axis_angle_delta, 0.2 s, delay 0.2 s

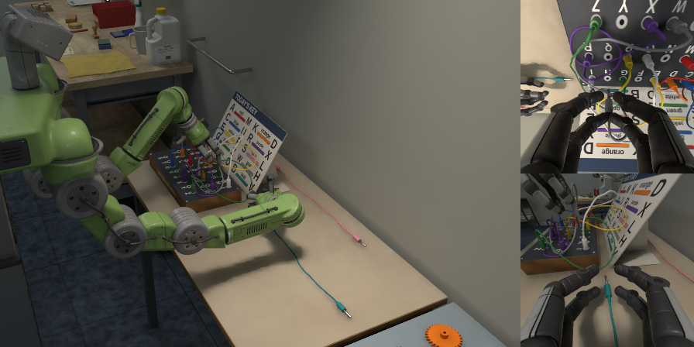R 662 47 75, 11 92 -37, 99 -11 0, 20, tips 18 -18 147, 18 18 147, -18 19 147, -18 -18 147. L 580 232 159, 50 0 -87, 0 100 0, 11, tips 18 15 147, 18 -13 147, -18 -5 147, -18 11 147. Base. Camera -60 -1360 1051, 40 78 -49, 89 -45 1

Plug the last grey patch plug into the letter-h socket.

right position: 0.0 0.0 0.0; thumb: 0.0 0.0 0.0; index: 0.0 0.0 0.0; middle: 0.0 0.1 0.0; ring: 0.0 0.0 0.0
left position: 2.1 0.1 -2.4; rotation: 0.06 -0.98 0.19 3.9; gripper: 1.1; thumb: 0.0 0.0 0.0; index: 0.0 0.1 0.0; middle: 0.0 1.1 -0.5; ring: 0.0 -1.2 -0.5
base: 0.0 0.0 0.0
